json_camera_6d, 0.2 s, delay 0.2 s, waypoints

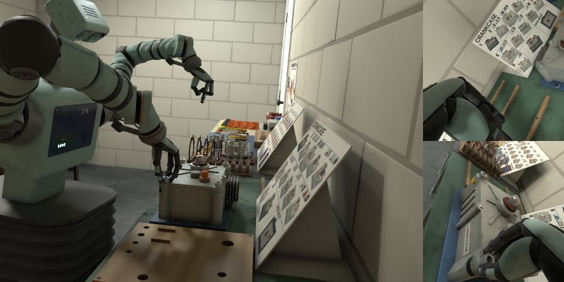R -116 89 933, -6 98 18, 67 -9 74, 11, tips 13 28 105, 18 52 106, 3 53 106. L -31 -139 1286, -6 98 18, -89 -14 44, 0, tips 18 -37 67, 14 -40 105, 5 -37 62. Camera 1241, 6 -98 -18
{"right": {"position": [-0.116, 0.089, 0.933], "rotation": [-0.743, -0.166, 0.649, 0.667, -0.090, 0.740], "gripper": 0.011, "thumb": [0.013, 0.028, 0.105], "index": [0.018, 0.052, 0.106], "middle": [0.003, 0.053, 0.106]}, "left": {"position": [-0.031, -0.139, 1.286], "rotation": [-0.459, 0.134, -0.878, -0.886, -0.136, 0.442], "gripper": 0.000, "thumb": [0.018, -0.037, 0.067], "index": [0.014, -0.040, 0.105], "middle": [0.005, -0.037, 0.062]}}

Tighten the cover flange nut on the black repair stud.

{"right": {"position": [-0.116, 0.089, 0.933], "rotation": [-0.294, -0.188, 0.937, 0.954, 0.004, 0.300], "gripper": 0.000, "thumb": [0.016, 0.059, 0.091], "index": [0.017, 0.030, 0.097], "middle": [0.004, 0.038, 0.100]}, "left": {"position": [-0.031, -0.138, 1.286], "rotation": [-0.459, 0.134, -0.878, -0.886, -0.137, 0.442], "gripper": 0.000, "thumb": [0.018, -0.037, 0.067], "index": [0.014, -0.041, 0.105], "middle": [0.005, -0.037, 0.062]}}
